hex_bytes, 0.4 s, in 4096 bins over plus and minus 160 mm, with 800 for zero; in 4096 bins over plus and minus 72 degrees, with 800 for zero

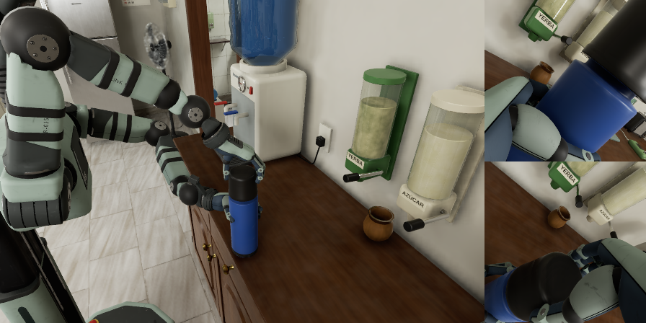R -13 418 623, 0 100 0, 100 0 2, 65, tips 14 2 105, 17 81 106, 3 79 105, -10 77 102. L -7 538 620, 45 -1 -89, -89 1 -45, 67, tips 12 1 104, 16 -82 106, 3 -75 106, -11 -76 103. Camera 674, -2 52 86, 100 3 0

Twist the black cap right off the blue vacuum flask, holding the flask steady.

7FB80C7FB8007FF31F5FE7EF7FF7F88008008008008008008008008007F87FD8048058027FA5C3800800800800800800800800800800800800
